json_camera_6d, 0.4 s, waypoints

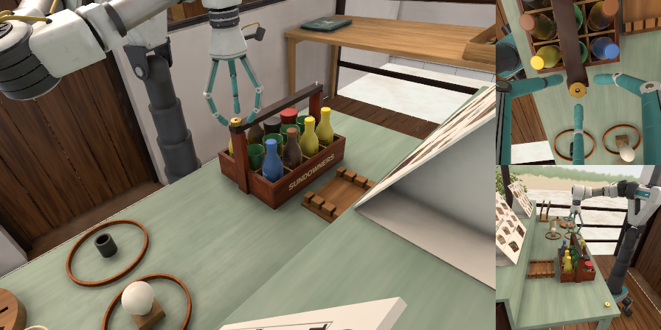R -25 -118 704, 10 79 60, 4 60 -80, 52, tips 0 -33 199, 28 17 199, -28 17 200. Base. Camera 566, -9 -79 -60
{"arm": {"position": [-0.025, -0.118, 0.704], "rotation": [0.994, -0.101, -0.027, 0.040, 0.602, -0.797], "gripper": 0.052, "thumb": [0.000, -0.033, 0.199], "index": [0.028, 0.017, 0.199], "middle": [-0.028, 0.017, 0.200]}, "base": [0.000, 0.000, 0.000]}

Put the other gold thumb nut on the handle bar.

{"arm": {"position": [-0.018, -0.147, 0.700], "rotation": [0.989, -0.145, 0.031, 0.112, 0.594, -0.797], "gripper": 0.052, "thumb": [0.000, -0.032, 0.199], "index": [0.028, 0.017, 0.199], "middle": [-0.028, 0.017, 0.200]}, "base": [0.000, 0.000, 0.000]}
